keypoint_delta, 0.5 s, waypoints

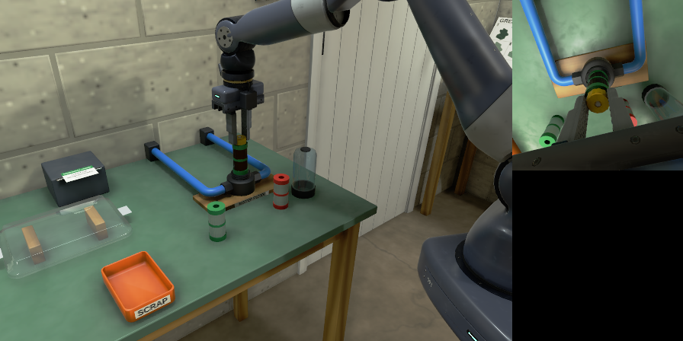R -40 354 842, 0 100 0, 75 0 66, 28. Base. Camera 1305, 0 47 89, 100 1 0

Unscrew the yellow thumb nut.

R499500499476501513529500486
